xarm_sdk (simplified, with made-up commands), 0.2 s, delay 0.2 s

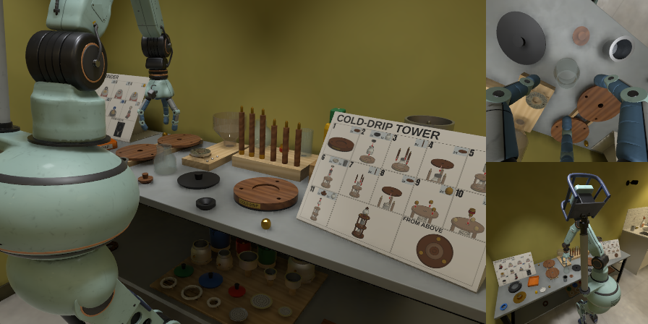R 367 138 169, 0 0 -100, 0 100 0, 94, tips 0 -55 147, 48 27 147, -48 27 147. Base. Camera -509 -752 473, 79 51 -34, 55 -84 0
arm.set_servo_cartesian([367.4, 137.9, 169.4, -179.9, -0.1, -180.0])
arm.set_gripper_position(561)
arm.move_thumb(0.0, -54.7, 146.7)
arm.move_index(47.7, 27.4, 146.6)
arm.move_middle(-47.7, 27.4, 146.6)
base.move(0.0, 0.0, 0.0)

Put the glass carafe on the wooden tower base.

arm.set_servo_cartesian([366.6, 138.2, 148.4, -180.0, 0.0, -180.0])
arm.set_gripper_position(515)
arm.move_thumb(0.0, -50.5, 146.7)
arm.move_index(44.7, 25.4, 146.6)
arm.move_middle(-44.7, 25.4, 146.6)
base.move(-0.1, 0.0, 0.0)
